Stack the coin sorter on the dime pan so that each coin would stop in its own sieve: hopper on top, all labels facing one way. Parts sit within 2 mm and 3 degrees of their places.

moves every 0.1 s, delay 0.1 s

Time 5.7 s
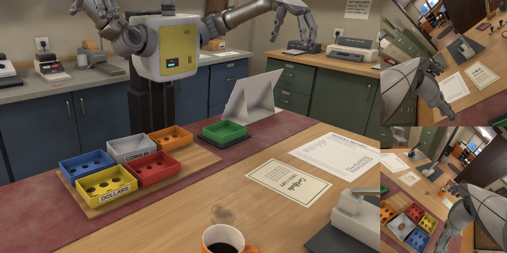C524 R435518450500600502572501431104t506463616i525638617m507637618r489637614e373480538 L573537490500600500434500575104t509510633i525388635m506387635r489387631e590506586

R518544492500462500500t501511507i500489508m500489508r500489508 L538470501
R517541494500460500500t501511505i500489508m500489508r500489508 L540466502
R515535498500461500500t501509504i500489507r500495504 L537467502
R512530501500464500500i500495503m500495503r500495503e502577439 L531472503
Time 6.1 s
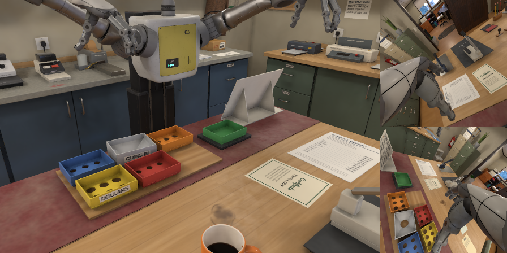C524 R443537446499600501598501482104t507478627i525622629m507621631r489622627e367498517 L589523490500600500434500575104t509510633i525388635m506387635r489387631e590503589

R510529502500466499500i500496502m500496502r500496502e510589437 L525478502
R509532499500465500500t500503501e523579444 L518483501
R511535499501462501500t499499499i500496501 L512489501
R514534500500460501500t500498499i500501500 L507494503
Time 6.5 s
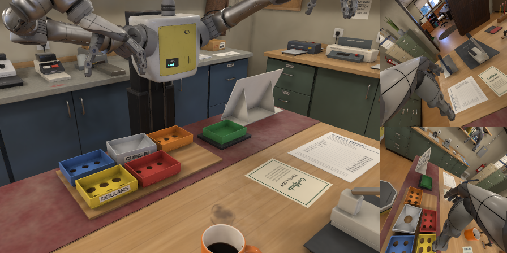C524 R446549445500600500596500527104t508483629i525617632m507617633r489618629e371528494 L598515490500600500434500575104t509510633i525388635m506387635r489387631e588500589

R514532499500459501500t500502501i500502499 L503497503
R512531498500459501500t500511503i500496501m500497500e540517473
R512531496500460501500t500521505i500489503m500494501e539501478
R511532496499461501500t500499500i500500501m500501500e536494482
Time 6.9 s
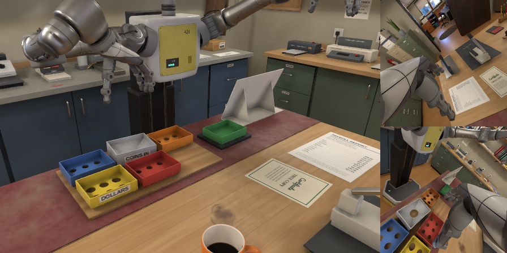C524 R453565442500600500560500580104t509490631i525614633m507615633r489617629e387543481 L600514490500600500434500575104t509510633i525388635m506387635r489387631e588499589

R511533496499461501500t499501500i500501500m500501500e536490484
R512535496499461501500t499490498i500506499m500504500e537480486
R512537497499461501500i500503499m500502500e537481488
R512539498499461500500e537492488
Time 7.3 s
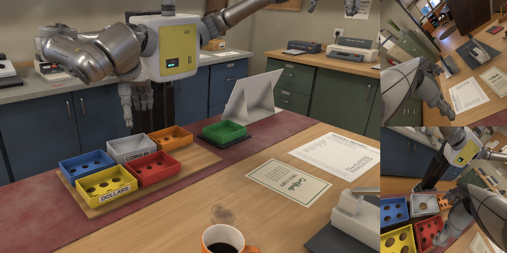C524 R458580440499600500507500600104t509489632i525616633m507616634r489617629e401538475 L600514490500600500434500575104t509510633i525388635m506387635r489387631e588499589

R513541500499461500500e535501489
R514542499499463501500e537501490
R515539498499467501500e537498492
R512531498499476500500e530499494
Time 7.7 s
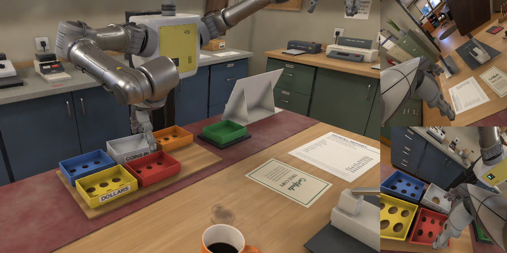C524 R464598438499600499454500589104t508486631i525617633m507617634r489617629e414535471 L600514490500600500434500575104t509510633i525388635m506387635r489387631e588499589

R508523500500486500500e521500497
R504513501500493500500
R502505501
hold
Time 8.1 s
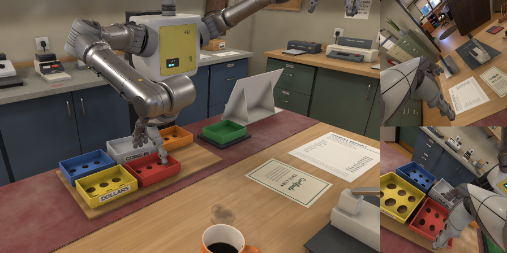C524 R467606438499600499438500578104t508486631i525617633m507617634r489617629e423535470 L600514490500600500434500575104t509510633i525388635m506387635r489387631e588499589

hold
R500499501
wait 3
R500498503 L500499504
R500497504 L500498505
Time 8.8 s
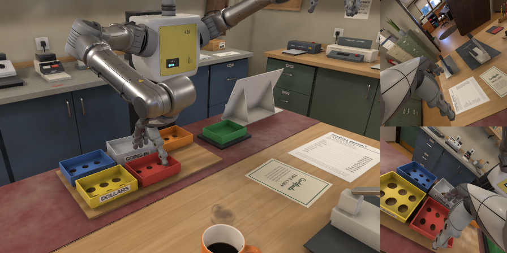C524 R467607437499600499437500578104t508486631i525617633m507617634r489617629e423535470 L600514490500600500434500575104t509510633i525388635m506387635r489387631e588499589

L500498504
hold
hold
R510501489
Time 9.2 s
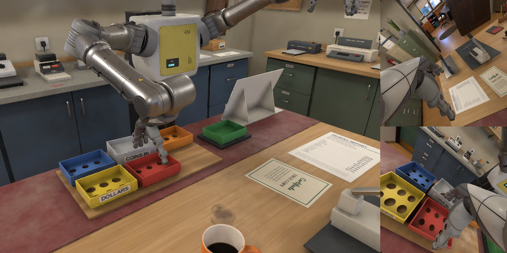C524 R467606438499600499438500578104t508486631i525617633m507617634r489617629e423535470 L600514491500600500434500575104t509510633i525388635m506387635r489387631e588499589

R521502476
R527504468499500500500
R526505467
R519503475
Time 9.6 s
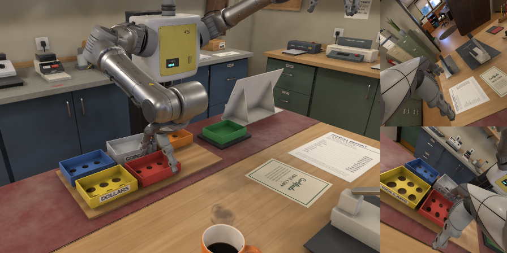C524 R476608427500600500438500578104t508486631i525617633m507617634r489617629e435539469 L600514491500600500434500575104t509510633i525388635m506387635r489387631e588499589

R511501485
R507500490e534510505 Le498502497
R505502492500500501500e538511505
R506499491499500500500e538514508 Le498503496
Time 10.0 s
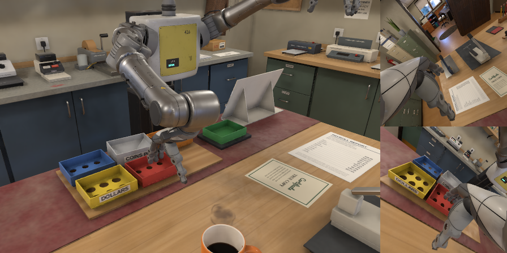C524 R481609420500600500438500578104t508486631i525617633m507617634r489617629e451545470 L599513491500600500434500575104t509510633i525388635m506387635r489387631e588499589

R506500493498499500500e528515506
R503505499e516516504 L500499502
R499513503e509521503
R498515503e507525504
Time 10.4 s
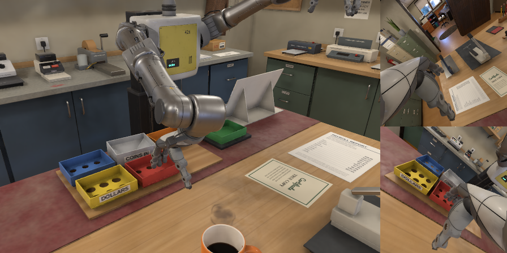C524 R483612417499600499437500578104t508486631i525617633m507617634r489617629e461548472 L600514491500600500434500575104t509510633i525388635m506387635r489387631e588499589

R499510503e506521504
R500504504e505515503
Re502508502
Re501506502
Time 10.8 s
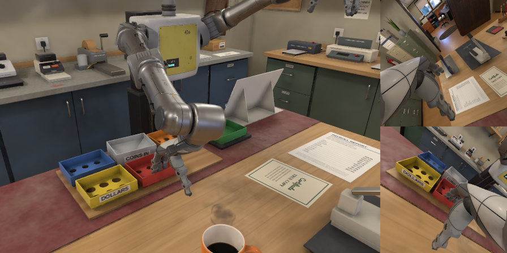C524 R483616416499600499437500578104t508486631i525617633m507617634r489617629e463554473 L600514491500600500434500575104t509510633i525388635m506387635r489387631e588499589

hold
R498498505
hold
hold
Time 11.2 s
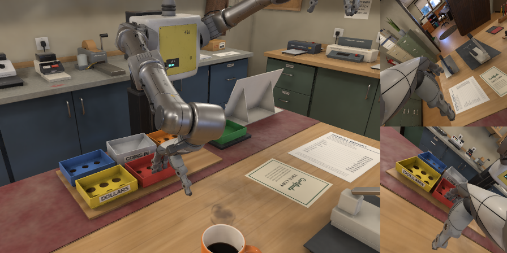C524 R483615416499600499437500578104t508486631i525617633m507617634r489617629e463556473 L600514491500600500434500575104t509510633i525388635m506387635r489387631e588499589

hold
hold
R496497505496501497500e483464494
R497494505492500494500e470445490
R503488505490499492500e468455494
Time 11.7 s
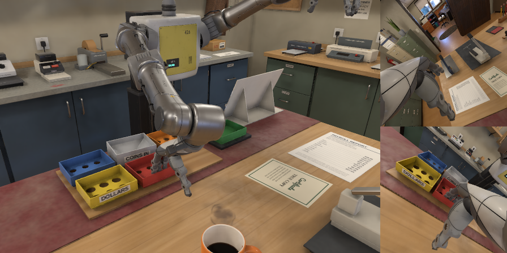C524 R482616416500600497438502579104t508486631i525617633m507617634r489617629e461551472 L600514491500600500434500575104t509510633i525388635m506387635r489387631e588499589

R503490502491500493500e478478498
R505494498493500494500
R505495495495500496500
R503495497
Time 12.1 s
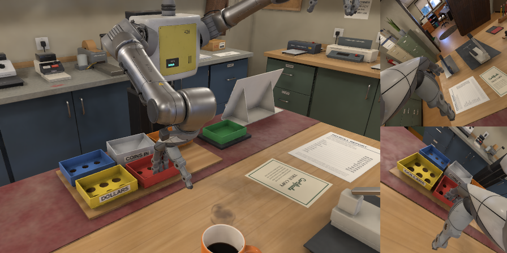C524 R484612415510598484439519577104t508486631i525617633m507617634r489617629e449535470 L599514491500600500434500575104t509510633i525388635m506387635r489387631e588499589

R499491501499500499500
R498485503500500500500
R497479503501500501500
R493483511503500502500
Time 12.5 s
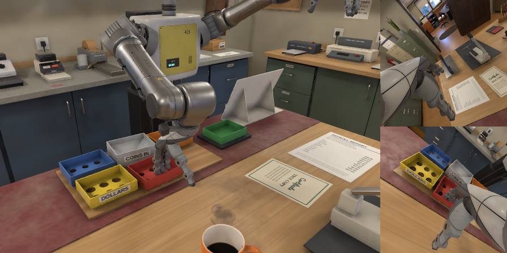C524 R485610414512598482439522576104t508486631i525617633m507617634r489617629e448533470 L600514491500600500434500575104t509510633i525388635m506387635r489387631e588499589

R486493523505500503500
R478501532507500505500
R472503536509500507500
R473503535509500506500
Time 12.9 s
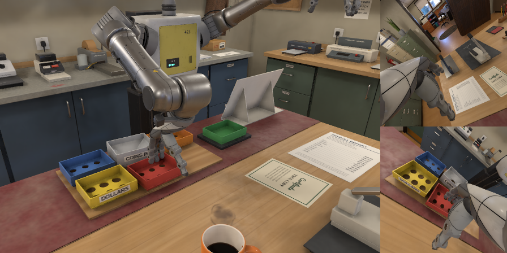C524 R479606421508599488438514577104t508486631i525617633m507617634r489617629e442527471 L600514491500600500434500575104t509510633i525388635m506387635r489387631e588499589

R479503531507500505500
R487501522505500503500
R494500512503500502500
R498499506
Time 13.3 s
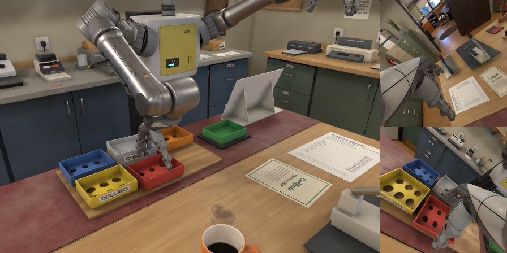C524 R470607432501600496437504578104t508486631i525617633m507617634r489617629e433524471 L599514491500600500434500575104t509510633i525388635m506387635r489387631e588499589

hold
hold
hold
R501505500501499501500
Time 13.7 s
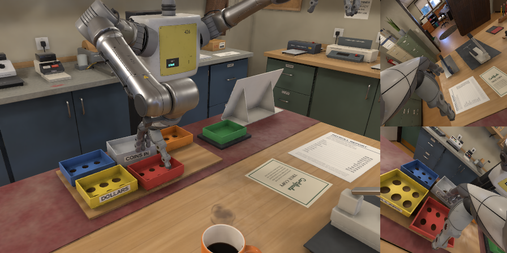C524 R469608434500600498437502578104t508486631i525617633m507617634r489617629e433524471 L600514491500600500434500575104t509510633i525388635m506387635r489387631e588499589

R502512500501497501500
R502518501
R501519502t500502501i500497501m500497501r500499501
R500514503t501506503i500494503m500494502r500495502
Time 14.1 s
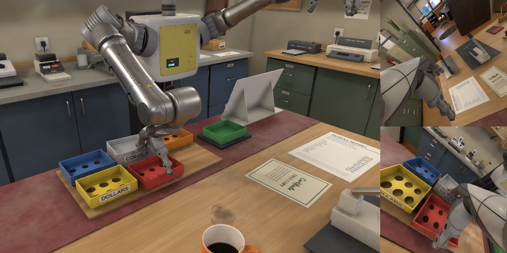C524 R470612434499600499435500576104t508486631i525617633m507617634r489617629e435527470 L600514491500600500434500575104t509510633i525388635m506387635r489387631e588499589

R499508503t501509503i500491503m500491502r500492502
Rt502510502i500490502m500490501r500490501
R500500502t501504501i500496500m500495500r500494500
Rt500499500i500505498m500508498r500503500
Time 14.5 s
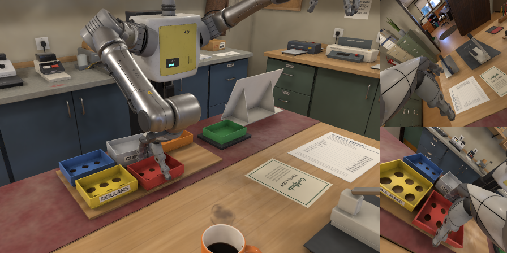C524 R470617434499600499435500576102t509490632i525608635m507607635r489608631e436530470 L600514491500600500434500575104t509510633i525388635m506387635r489387631e588499589

Rt499505500i500503499m500507498r500506500
Rt499518501i499493501m500500499r500504500
Rt500535502i499475504m500483501r500494501
R500496502t500535503m500484502r500494501
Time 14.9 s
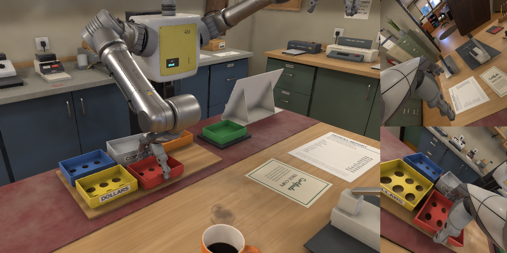C524 R470617434499600499435500576097t510497633i525609634m507611634r489612631e436530470 L600514491500600500434500575104t509510633i525388635m506387635r489387631e588499589

R500488503t501538500i499472501m500483500r500495501e505494501
R501478505t502541499i498474501m499486500
R509468514t502540499i498475501
R520465526t501539499
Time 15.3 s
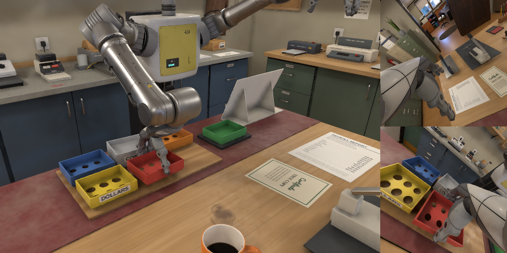C524 R470611435499600499435500576094t510496634i525607635m507607635r489608632e435526470 L600514491500600500434500575104t509510633i525388635m506387635r489387631e588499589

R532474537t501539499
R540487543t501539499m500486500
R542496547t501539499e522495502
R541499549t501539499e523494503
